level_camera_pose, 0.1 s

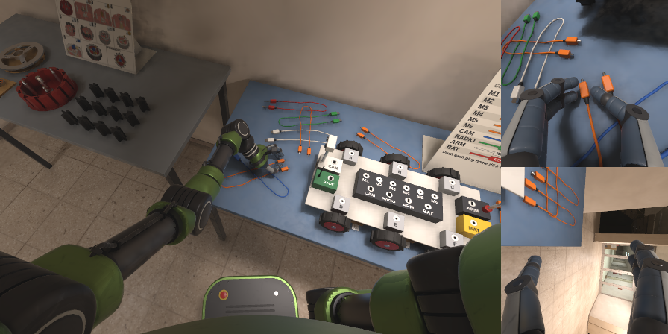R 683 655 13, 93 37 5, 37 -93 2, 126, tips 0 -75 146, 12 74 147, -12 74 147. L 113 817 502, 72 64 27, 6 32 -94, 17, tips 0 17 143, 12 -17 145, -12 -17 145. Base. Head -1 60. Camera 1647, 0 87 50, 100 0 0
R671664253593537505537407502126t500500500i500500500m500500500 L528704376572564527506532406017t500500500i500500500m500500500 B500500500 E500500

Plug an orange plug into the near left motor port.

L528707376572564527506532406019t500500501i500502500m500502500
